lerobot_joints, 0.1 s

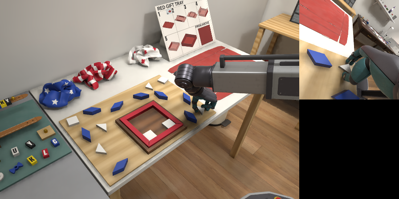R joints -36 73 138 -27 -101 136, 528 230 825, 0 -3 -100, -15 -99 3, 33, tips 15 24 122, 24 71 123, 6 71 123, -9 31 78, -18 32 70. Torso joints 701. Base. Camera -9 816 1492, 66 -40 -64, -49 -87 4
{"j1.pos": -35.7, "j2.pos": 73.2, "j3.pos": 138.3, "j4.pos": -27.0, "j5.pos": -100.8, "j6.pos": 135.6, "grip.pos": 35, "thumb_x.pos": 15.0, "thumb_y.pos": 23.7, "thumb_z.pos": 122.1, "index_x.pos": 23.7, "index_y.pos": 71.3, "index_z.pos": 123.0, "middle_x.pos": 6.3, "middle_y.pos": 71.3, "middle_z.pos": 122.7, "ring_x.pos": -8.5, "ring_y.pos": 31.3, "ring_z.pos": 78.4, "little_x.pos": -18.1, "little_y.pos": 32.1, "little_z.pos": 70.3, "t1.pos": 701.3, "forward.pos": 0.0, "left.pos": 0.0, "turn_left.pos": 0.0}

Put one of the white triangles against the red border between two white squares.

{"j1.pos": -35.7, "j2.pos": 73.2, "j3.pos": 137.5, "j4.pos": -27.0, "j5.pos": -100.7, "j6.pos": 135.5, "grip.pos": 31, "thumb_x.pos": 15.1, "thumb_y.pos": 27.3, "thumb_z.pos": 122.1, "index_x.pos": 23.7, "index_y.pos": 67.3, "index_z.pos": 123.0, "middle_x.pos": 6.3, "middle_y.pos": 68.3, "middle_z.pos": 122.7, "ring_x.pos": -8.6, "ring_y.pos": 31.1, "ring_z.pos": 78.0, "little_x.pos": -18.3, "little_y.pos": 32.5, "little_z.pos": 71.1, "t1.pos": 701.2, "forward.pos": 0.0, "left.pos": 0.0, "turn_left.pos": 0.0}
